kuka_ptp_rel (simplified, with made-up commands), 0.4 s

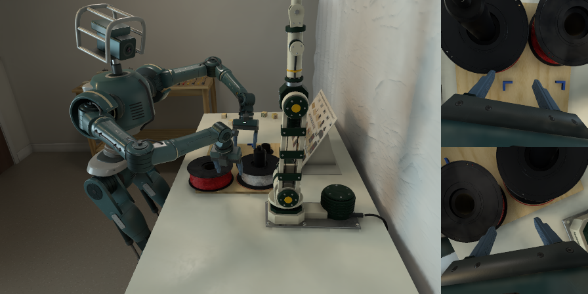R joints 77 30 -83 87 -90 73 -36, 507 -62 117, 0 34 -94, 100 0 1, 80. L joints 100 43 -118 90 -66 56 -54, 507 178 113, 1 -33 -94, -100 0 -2, 79. Torso joints 386. Base. Camera 875 -1164 786, -31 85 -44, 95 31 -6

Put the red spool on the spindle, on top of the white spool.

R: PTP_REL {A1 -1.71, A2 9.15, A3 -0.59, A4 15.61, A5 0.18, A6 0.36, A7 -3.25}
L: PTP_REL {A1 5.59, A2 7.89, A3 -6.24, A4 28.48, A5 -19.70, A6 -8.38, A7 34.63}
SET_torso({t1 1.7})
